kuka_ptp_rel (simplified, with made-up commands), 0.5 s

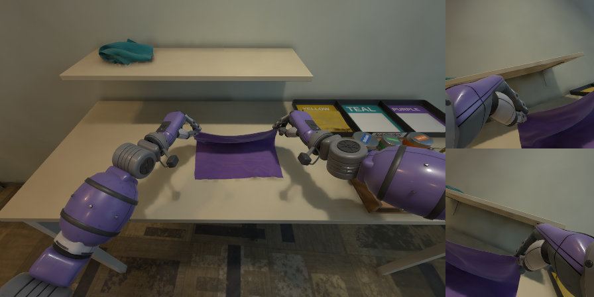R joints 83 59 -79 103 -23 -25 115, 626 -176 916, 56 38 -74, 79 3 62, 0, tips 14 53 121, 22 56 127, 5 35 118, -10 43 56. L joints 46 24 -22 101 28 -27 22, 627 88 915, 55 -49 -68, -76 5 -65, 0, tips 15 -40 125, 24 -49 125, 7 -48 126, -10 -43 56. Torso joints 412. Base. Head 0 46. Camera 174 0 1294, 70 0 -72, 0 -100 0

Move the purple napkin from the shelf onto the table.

R: PTP_REL {A1 -9.22, A2 2.82, A3 3.47, A4 4.47, A5 -10.02, A6 -2.29, A7 5.72}
L: PTP_REL {A1 -8.68, A2 -0.38, A3 1.58, A4 4.96, A5 -3.57, A6 2.55, A7 -0.02}
